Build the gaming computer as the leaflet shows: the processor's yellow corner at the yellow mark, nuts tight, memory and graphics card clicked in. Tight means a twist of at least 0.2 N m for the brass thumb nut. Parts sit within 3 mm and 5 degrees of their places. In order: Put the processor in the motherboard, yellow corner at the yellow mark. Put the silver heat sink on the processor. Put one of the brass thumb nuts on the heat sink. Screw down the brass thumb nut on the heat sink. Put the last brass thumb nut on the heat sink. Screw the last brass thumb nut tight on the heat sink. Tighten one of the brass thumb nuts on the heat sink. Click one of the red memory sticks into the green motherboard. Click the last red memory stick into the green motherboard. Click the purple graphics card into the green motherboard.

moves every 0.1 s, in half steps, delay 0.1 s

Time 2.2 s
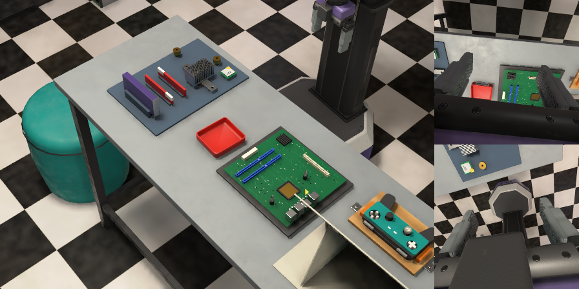C550 R495757631500600500441500581094e530696707 L577771564500600500559500419094e609683635

hold
B504500495
B516500482
B531499465
R488506498 L488504497 B545498449
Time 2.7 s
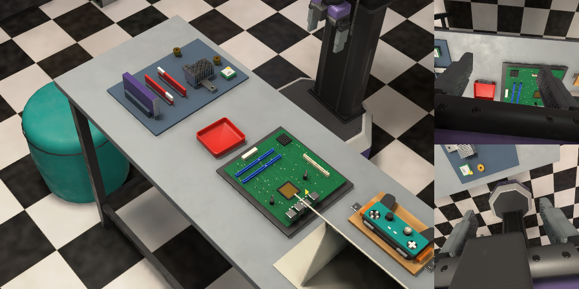C550 R492756633499600500444500583094e528696708 L572771563499600500556500417094e605683634

L481506497 B555497438
R485506500 B561496432
L494498502 B561496431
R502496506 B556497437
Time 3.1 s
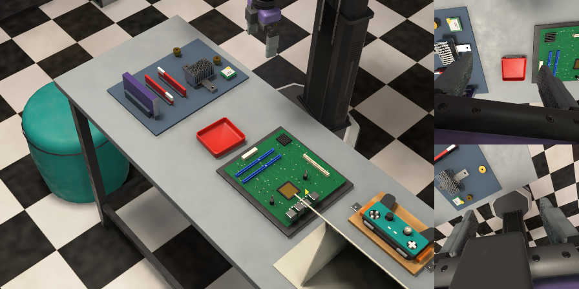C550 R459758643500600500459500591094e512695711 L525772561500600500540500409094e576683625

B547498448
B534498461
B519499478
R510496498 L511498500
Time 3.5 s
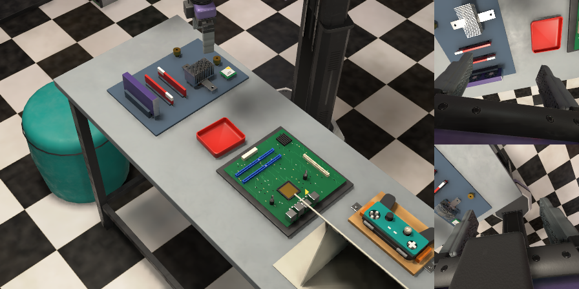C550 R437758656501600500473500596094e498695716 L491772565501600500527500404094e547683621

L514496498
hold
hold
hold
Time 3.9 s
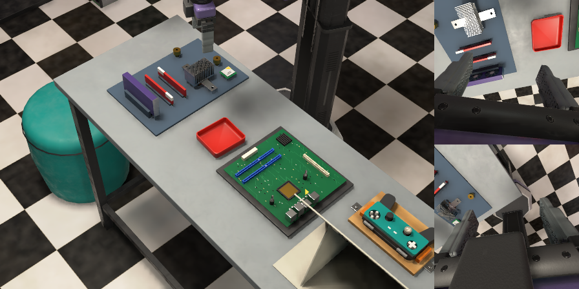C550 R439757656500600500472500596094e496695716 L493771565500600500527500404094e546683620

hold
hold
hold
hold
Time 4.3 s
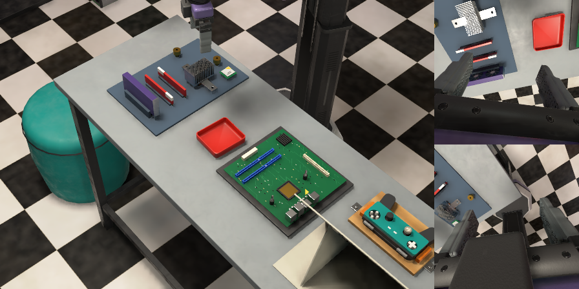C550 R438757656500600500473500596094e496696716 L492771565500600500527500404094e545683620

hold
hold
hold
L502504506503502497500
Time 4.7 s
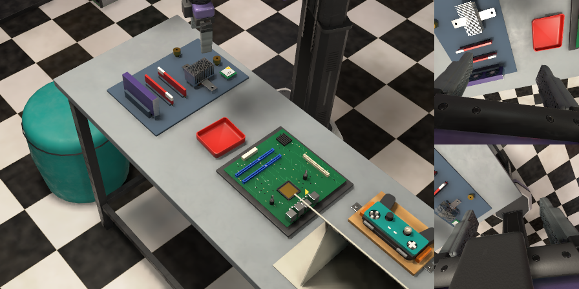C550 R438757656500600500473500596094e496696716 L492771565500600500527500404094e545683620

L506514515508510492500e501500478
L508528529513520484500e505500455
L509538542518530477500e508502431
L510540550521540474500e509506414
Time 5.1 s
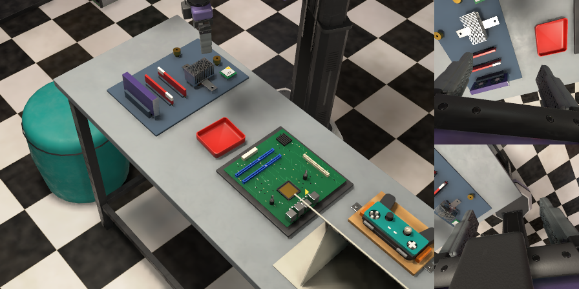C550 R438757656500600500473500596094e496696716 L493774568507600505520503402094e546683617

L509536553523546473500e513514397
L504524546521552478500e519522386
L498512536515554485500e523532379
L489498520510554493500e526540382
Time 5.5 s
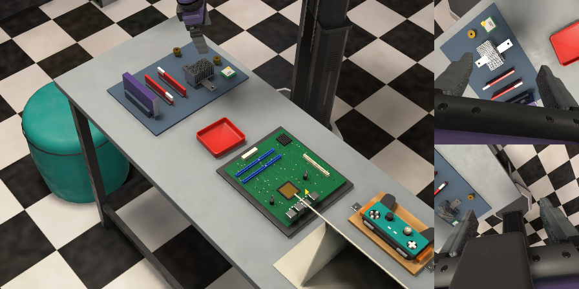C550 R438757656500600500473500596094e496696716 L494780578527595513487517402094e549687594

L480488504503548501500e529548390
L474478489499540509500e530552402
L470474480497532512500e528550418
L475474476495522513500e525544435
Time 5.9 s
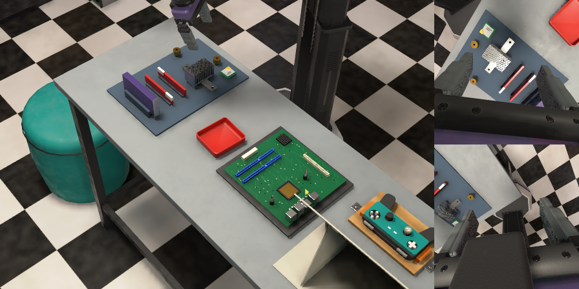C550 R438757656500600500473500596094e496696716 L490777577527596506461517409094e554696576

L480480478495514513500e519534453
L487488486495508509500e512520473
hold
hold
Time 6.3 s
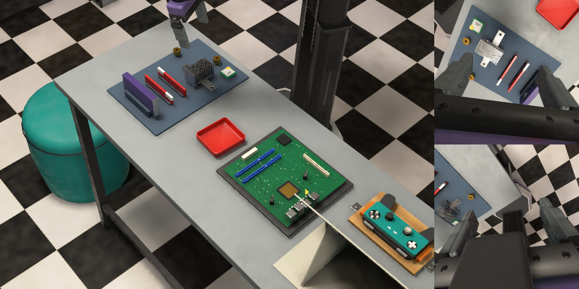C550 R438757656500600500473500596094e496695716 L487774574521598502454511412094e557700570

hold
hold
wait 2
L502506506502502499500
L507522521505508496500e496518484
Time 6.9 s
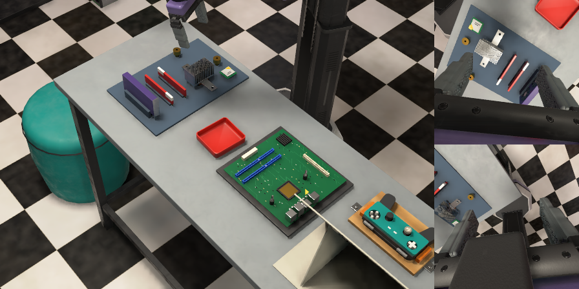C550 R438757656500600500473500596094e496695716 L487774574521598501454511412094e557700570

L515542541509516492500e491536469
L526560561513524490500e489556455
L534570575516530491500e490572446
L543572581518534492500e496590439
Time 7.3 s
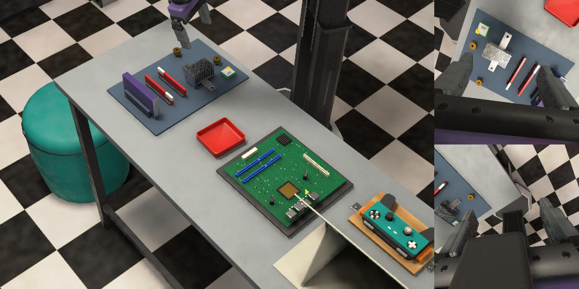C550 R438757656500600500473500596094e496695716 L489781580525597504447517417094e555705565

L551564583519534498500e506604437
L556554574518532506500e524612440
L556542559514526513500e542616445
L554530540510518519500e555610457
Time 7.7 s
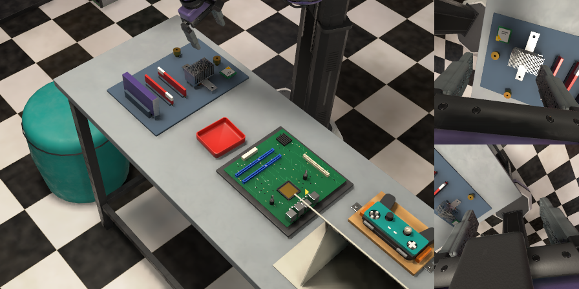C550 R438757656500600500473500596094e496695716 L498793595529595508431527432094e556723554

L550520520504510524500e572604465
L546512502498502525500e579588477
L542506486493496525500e584568488
L536502478488492523500e578548495
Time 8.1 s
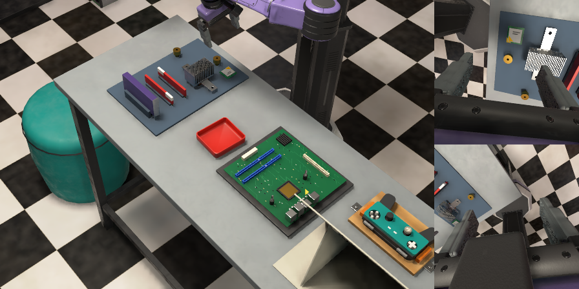C550 R438757656500600500473500596094e496696716 L508798599514599509422517439094e572745547

L530500474486492519500e568532501
L525498476487492514500
L516498482491494510500
L508498492495496504500
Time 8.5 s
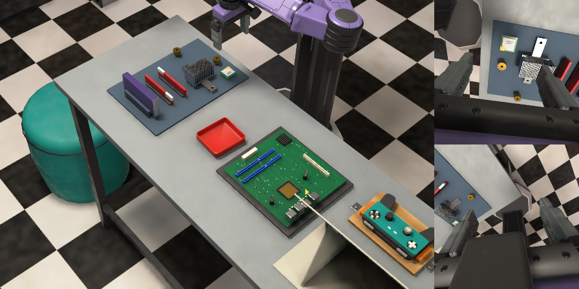C550 R438757656500600500473500596094e496696716 L513798595502600502424503435094e581749547

hold
L500500500
hold
hold
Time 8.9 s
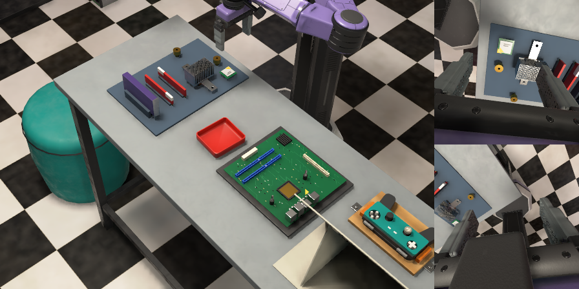C550 R438757656500600500473500596094e496696716 L514797594500600500425500434094e583750547

L500500500500498500500
L498504501500482500500
L496510502500462500495
L495524504500442500500
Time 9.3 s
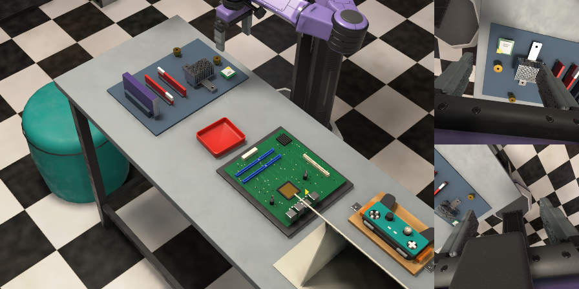C550 R438757656500600500473500596094e496696716 L514798594500600500429500429092e583750547

L496538506500428500467
L494550507498420501500
L495556509498418501477
L493560509501418502500
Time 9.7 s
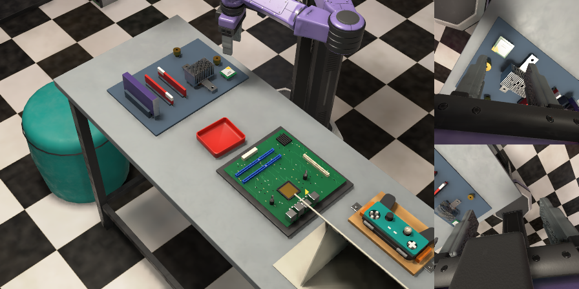C550 R438757656500600500473500596094e496696716 L513805595500600500468500405041e582750547

L493562509501420502500
L492564508501420502500
L492562508500420500500
Re499500498 L494558507500418500500e482514499
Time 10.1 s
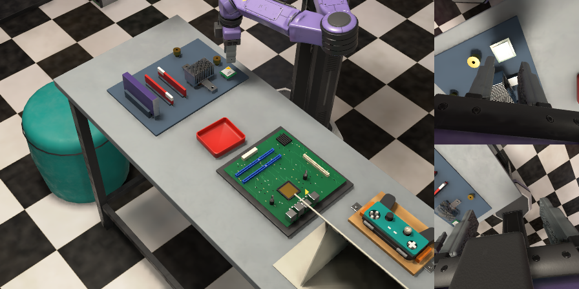C550 R438757656500600500473500596094e496696716 L512817597500600500518500402036e579751547

L494550507501422502500
L498536505501434502500
L497520503501452502500
L499508503500472500500
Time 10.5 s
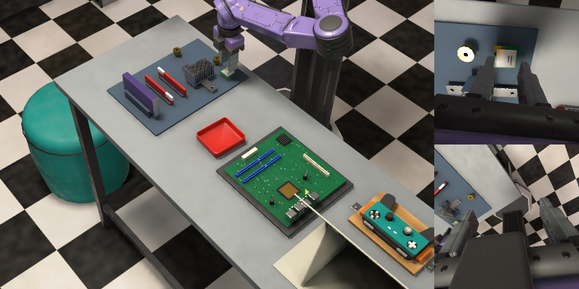C550 R438757656500600500473500596094e497696716 L511825598500600500560500420036e575753547

hold
hold
hold
L502516499
L502530499
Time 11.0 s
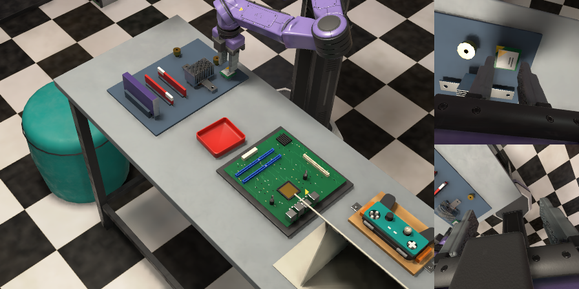C550 R438757656500600500473500596094e497695716 L510826598500600500567500426036e575753547

L502536499
L500526500
L500516500
L501508502
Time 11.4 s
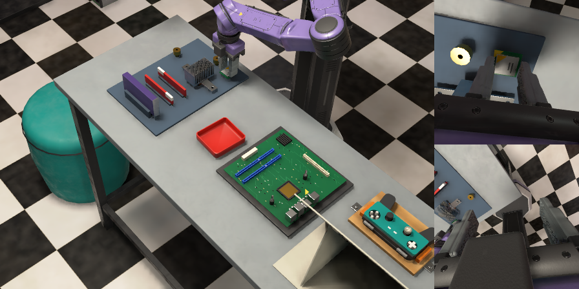C550 R438757656500600500473500596094e497695716 L511831598500600500567500426036e573754547

hold
hold
L500500500
L500500500500500500492
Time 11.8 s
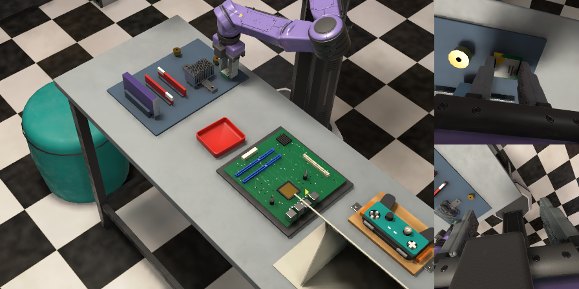C550 R438757656500600500473500596094e497695716 L511832598500600500567500426036e573754547

hold
hold
L500500500500500500494
L500494500
L500482500
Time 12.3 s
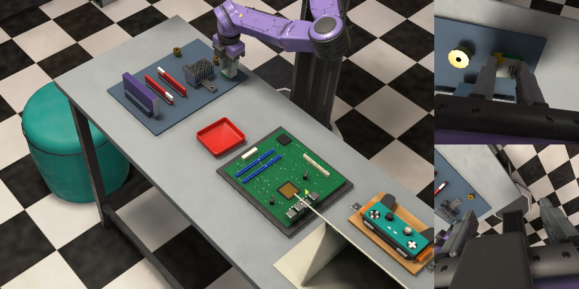C550 R438757656500600500473500596094e497696716 L511832598500600500567500426031e573754547

L500466500
L500454500
L501456502
L500472500
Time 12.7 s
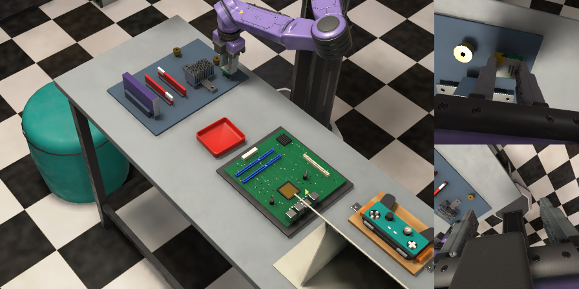C550 R438757656500600500473500596094e497696716 L511827598500600500567500426031e575753547

hold
hold
hold
hold
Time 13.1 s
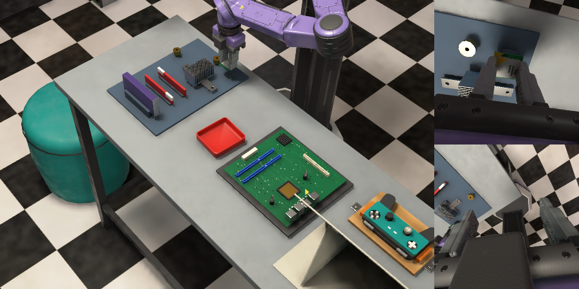C550 R438757656500600500473500596094e497696716 L511824598500600500567500426031e575753547

L509488476501504502500
L519478448500508500500
L530476413500520500500
L539484392500530500500
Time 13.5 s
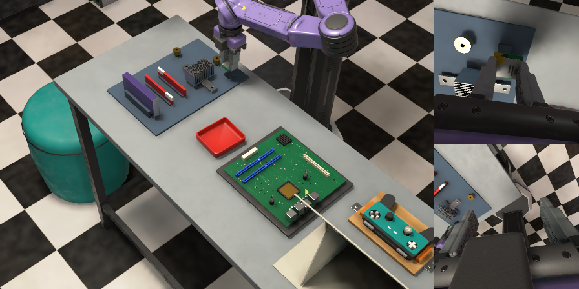C550 R438757656500600500473500596094e497696716 L512822594499600500565501424031e581753547

L541490378498542501500
L544494375497548499500
L544498373497554499500e578504534
L542500373499556498500e561504531
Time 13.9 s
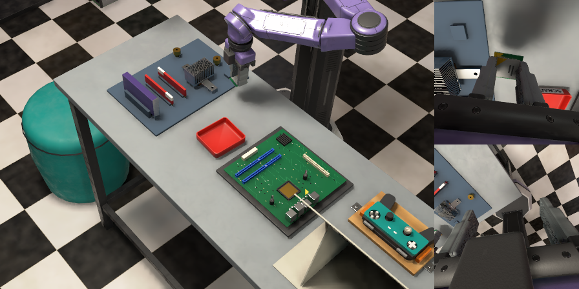C550 R438757656500600500473500596094e497696716 L519820573499600500546501411031e600755552

L542500373497558499500
L542502373497560499500
L544504373498562501500
L544504373498564501500
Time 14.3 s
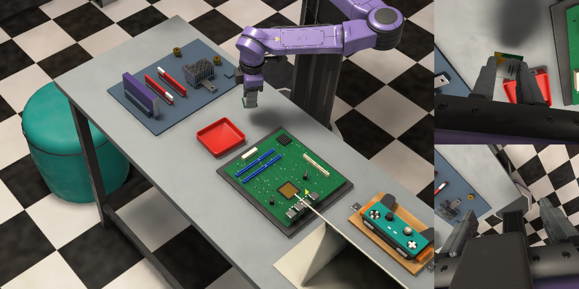C550 R438757656500600500473500596094e497696716 L527820550500600500511500401031e610756558

L544504375497564499500
L542506375497562499500
L542508375497560499500
L542508373498558501500
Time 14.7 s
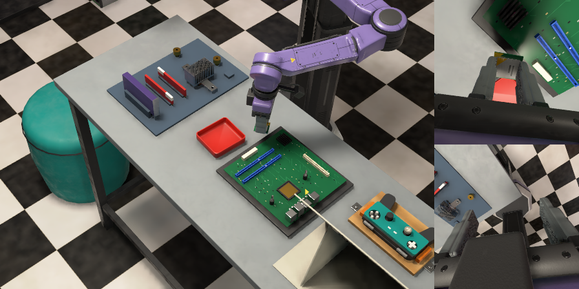C550 R438757656500600500473500596094e497695716 L535821527500600501471500404031e612758559

L542510373498556501500
L542512373497552499500
L542514375497548499500
L540514381496542500500
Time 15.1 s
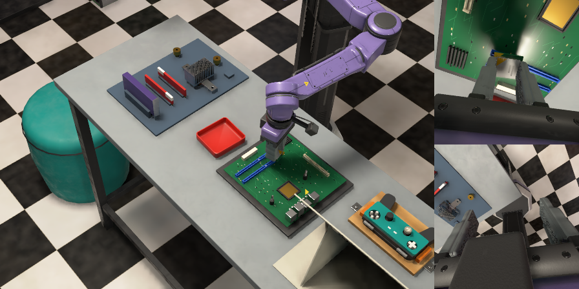C550 R438757656500600500473500596094e497695716 L542823505500600501440501420031e608759557

L532516402496528502500
L522516425496516500500
L512512458
hold
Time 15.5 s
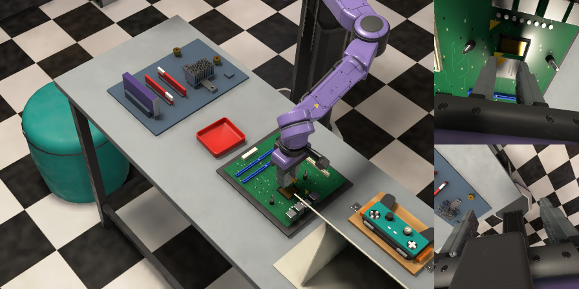C550 R438757656500600500473500596094e497695716 L549826486499600501425500434031e599758552

hold
hold
hold
L499508498
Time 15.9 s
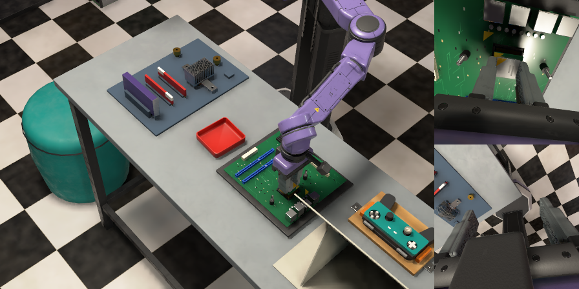C550 R438757656500600500473500596094e497696716 L550827484500600500424500435031e597757552

L502514499
L502518499
L503514501
L500510500
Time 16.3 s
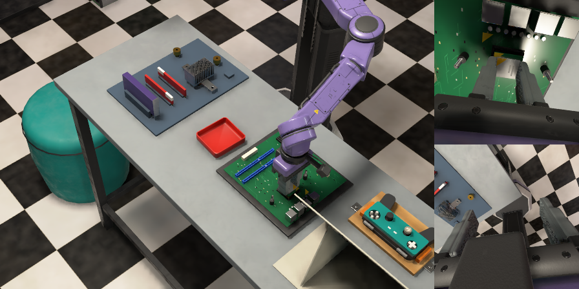C550 R438757656500600500473500596094e497696716 L550829484500600500424500435031e597757551

L500506500
L500506500
hold
hold
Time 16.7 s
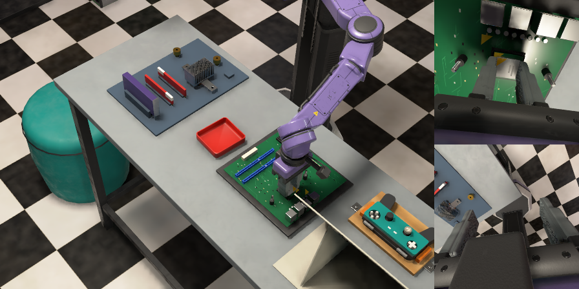C550 R438757656500600500473500596094e497696716 L550830484500600499424500434031e597757551

hold
hold
L500500500
hold
L500500500500500500514
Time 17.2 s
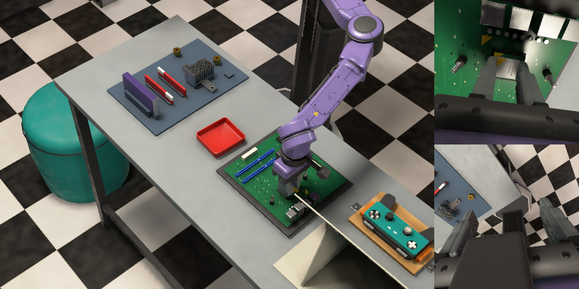C550 R438757656500600500473500596094e497696716 L550831484500600500424500435031e596757551

L500500500500500500507
hold
hold
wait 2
L499472503
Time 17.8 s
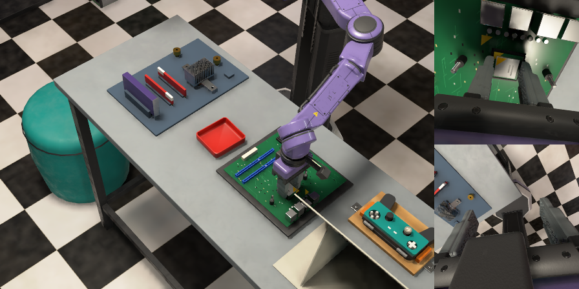C550 R438757656500600500473500596094e497696716 L550831484500600500424500435038e596757551

L494446511
L475440543500508500500
L455456582500516500500
L440474608500528500500
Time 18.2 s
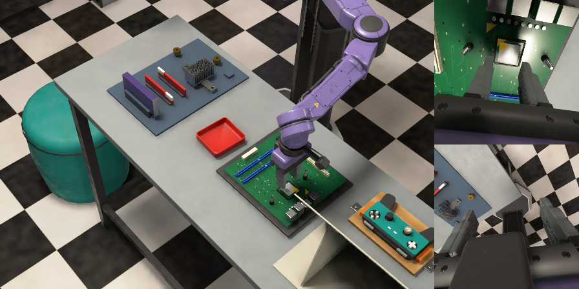C550 R438757656500600500473500596094e496696716 L546822490500600499422499438038e601758553

L436482614502536499508
L436486614502544499500e517510510
L436488614502550499510e512510508
L435490617503554501500
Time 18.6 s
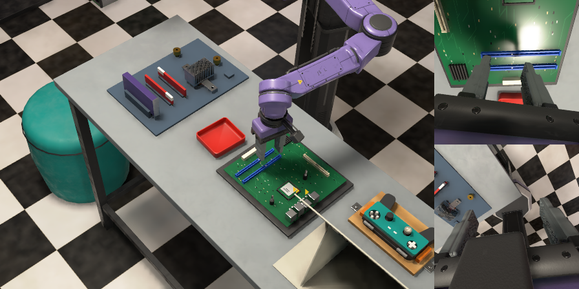C550 R438757656500600500473500596094e496696716 L536819508500600499410499456054e605759555

L435490617502556499509
L433492618502558499500
L433492618502560499500
L435494617502560499500
